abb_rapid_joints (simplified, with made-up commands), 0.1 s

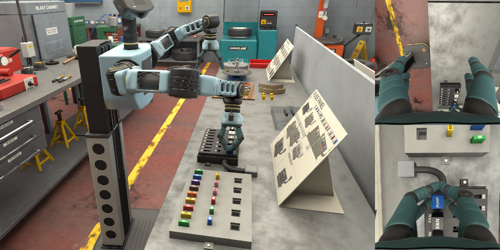R joints 100 35 -113 97 -94 95 67, 468 -226 933, -5 -42 -91, -99 10 0, 0, tips 19 -3 130, 19 6 132, -19 17 130, -19 -17 130. L joints 125 74 -99 116 -70 108 39, 380 310 1129, 0 0 -100, 99 -11 0, 112, tips 19 66 131, 19 -66 131, -19 -66 131, -19 66 131. Torso joints 705. Base. Camera 396 -1248 1473, -8 91 -40, 100 8 -1
T_ROB_R: MoveAbsJ [99.8,34.8,-112.8,97.4,-93.8,95.1,67.1], v10, fine, tool0;
T_ROB_R: g_MoveTo 0.0;
T_ROB_R: Set_thumb [18.6,-2.6,129.6];
T_ROB_R: Set_index [18.6,6.2,131.9];
T_ROB_R: Set_middle [-18.6,17.2,130.3];
T_ROB_R: Set_ring [-18.6,-16.8,130.5];
T_ROB_L: MoveAbsJ [124.5,73.9,-98.5,116.3,-70.0,107.9,38.6], v10, fine, tool0;
T_ROB_L: g_MoveTo 111.7;
T_ROB_L: Set_thumb [18.6,66.1,131.0];
T_ROB_L: Set_index [18.6,-66.1,131.0];
T_ROB_L: Set_middle [-18.6,-66.1,131.0];
T_ROB_L: Set_ring [-18.6,66.1,131.0];
Set_torso [705.1];
Set_base [0.0,0.0,0.0];

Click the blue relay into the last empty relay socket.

T_ROB_R: MoveAbsJ [99.2,34.7,-113.2,97.1,-94.2,94.6,67.1], v40, fine, tool0;
T_ROB_R: Set_thumb [18.6,23.6,111.1];
T_ROB_R: Set_index [18.6,-34.4,97.0];
T_ROB_R: Set_middle [-18.6,-21.8,103.9];
T_ROB_R: Set_ring [-18.6,22.9,103.0];
T_ROB_L: MoveAbsJ [124.4,73.6,-98.5,115.9,-70.1,107.9,38.5], v20, fine, tool0;
Set_base [0.0,0.1,0.0];
